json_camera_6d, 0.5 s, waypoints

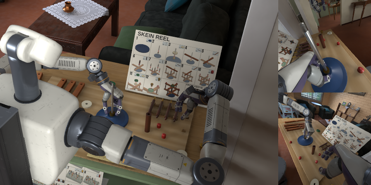R 164 79 1483, -38 76 52, -25 -63 73, 30, tips 14 24 125, 24 69 126, 7 69 125, -10 40 66, -22 39 59. L -120 87 1697, -12 94 31, -98 -16 10, 18, tips 16 -24 124, 16 -68 125, 6 -45 63, -10 -41 57, -22 -41 51. Base. Camera 1928, 6 -77 -64
{"right": {"position": [0.164, 0.079, 1.483], "rotation": [-0.889, -0.148, -0.433, -0.252, -0.630, 0.734], "gripper": 0.030, "thumb": [0.014, 0.024, 0.125], "index": [0.024, 0.069, 0.126], "middle": [0.007, 0.069, 0.125], "ring": [-0.010, 0.040, 0.066], "little": [-0.022, 0.039, 0.059]}, "left": {"position": [-0.120, 0.087, 1.697], "rotation": [-0.140, 0.292, -0.946, -0.982, -0.160, 0.096], "gripper": 0.018, "thumb": [0.016, -0.024, 0.124], "index": [0.016, -0.068, 0.125], "middle": [0.006, -0.045, 0.063], "ring": [-0.010, -0.041, 0.057], "little": [-0.022, -0.041, 0.051]}, "base": [0.000, 0.000, 0.000]}

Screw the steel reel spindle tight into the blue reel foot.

{"right": {"position": [0.164, 0.079, 1.483], "rotation": [-0.889, -0.148, -0.432, -0.252, -0.630, 0.735], "gripper": 0.030, "thumb": [0.015, 0.025, 0.125], "index": [0.024, 0.070, 0.125], "middle": [0.007, 0.069, 0.125], "ring": [-0.010, 0.040, 0.066], "little": [-0.021, 0.039, 0.060]}, "left": {"position": [-0.121, 0.086, 1.696], "rotation": [0.200, 0.299, -0.933, -0.980, 0.081, -0.184], "gripper": 0.014, "thumb": [0.015, -0.028, 0.124], "index": [0.015, -0.068, 0.125], "middle": [0.006, -0.044, 0.074], "ring": [-0.010, -0.040, 0.066], "little": [-0.021, -0.040, 0.059]}, "base": [0.000, 0.000, 0.000]}
